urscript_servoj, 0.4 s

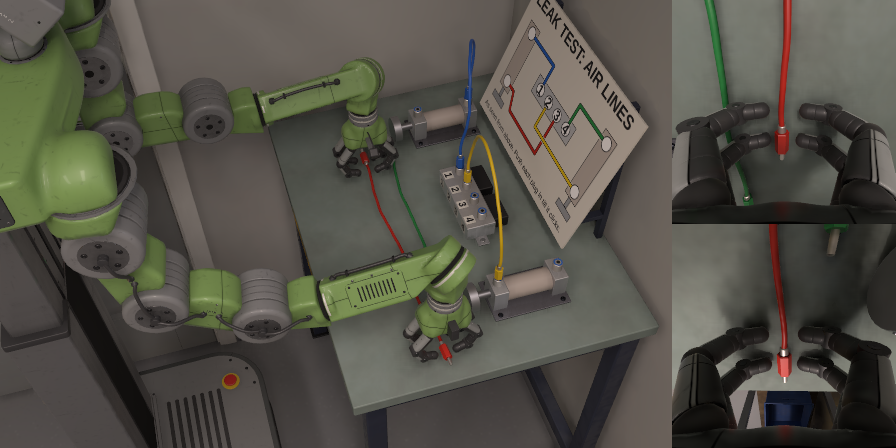R joints 9 11 39 55 50 -134 39, 566 -270 -2, 0 0 -100, 100 4 0, 28, tips 19 -22 131, 18 22 131, -18 22 130, -18 -22 131. L joints 1 0 73 22 39 -116 35, 560 200 -3, 0 -1 -100, -100 6 0, 28, tips 19 22 130, 18 -22 130, -18 -21 130, -18 21 130. Torso joints 720. Base. Camera 261 -998 1316, 11 62 -77, 96 -26 -6
servoj([0.1487, 0.1962, 0.6869, 0.9622, 0.8652, -2.3334, 0.6729]) # right
rq_move(199) # right
set_thumb([0.019, -0.022, 0.131]) # right
set_index([0.018, 0.022, 0.131]) # right
set_middle([-0.018, 0.022, 0.130]) # right
set_ring([-0.018, -0.022, 0.131]) # right
servoj([0.0091, -0.0037, 1.2681, 0.3863, 0.6801, -2.0242, 0.6105]) # left
rq_move(198) # left
set_thumb([0.019, 0.022, 0.130]) # left
set_index([0.018, -0.022, 0.130]) # left
set_middle([-0.018, -0.021, 0.130]) # left
set_ring([-0.018, 0.021, 0.130]) # left
set_torso([0.720])
set_base([0.000, 0.000, 0.0000])

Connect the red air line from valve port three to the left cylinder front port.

servoj([0.1479, 0.1995, 0.6811, 0.9600, 0.8604, -2.3266, 0.6697]) # right
rq_move(222) # right
set_thumb([0.019, -0.015, 0.131]) # right
set_index([0.018, 0.017, 0.131]) # right
set_middle([-0.018, 0.017, 0.130]) # right
set_ring([-0.018, -0.017, 0.131]) # right
servoj([0.0097, 0.0018, 1.2607, 0.3842, 0.6782, -2.0207, 0.6075]) # left
rq_move(217) # left
set_thumb([0.019, 0.017, 0.130]) # left
set_index([0.018, -0.017, 0.130]) # left
set_middle([-0.018, -0.016, 0.130]) # left
set_ring([-0.018, 0.016, 0.130]) # left
set_base([0.000, 0.000, -0.0003])
